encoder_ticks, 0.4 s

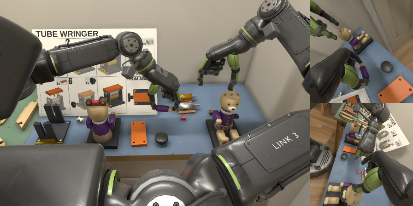R joints 131 69 -119 76 139 -94 -59, 417 -396 192, -17 6 -98, 31 95 1, 45, tips 15 6 125, 15 88 125, 6 44 74, -10 40 66, -21 39 59. L joints 95 -16 -86 53 111 -63 -33, 434 -256 98, 0 0 -100, 15 99 0, 31, tips 15 -15 124, 15 -76 125, 6 -45 63, -10 -43 56, -22 -42 51. Torso joints 284. Camera -109 -205 546, 78 -3 -62, -4 -100 0
3535,2837,690,2915,3627,980,1378,45,15,6,125,15,88,125,6,44,74,-10,40,66,-21,39,59,3126,1870,1072,2654,3311,1333,1671,31,15,-15,124,15,-76,125,6,-45,63,-10,-43,56,-22,-42,51,284

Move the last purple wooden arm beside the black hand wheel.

3536,2836,691,2913,3628,977,1379,45,15,6,124,15,87,125,6,44,74,-10,40,66,-22,40,59,3123,1860,1069,2636,3319,1332,1648,15,16,-37,120,18,-54,120,6,-45,63,-10,-43,55,-22,-42,51,282
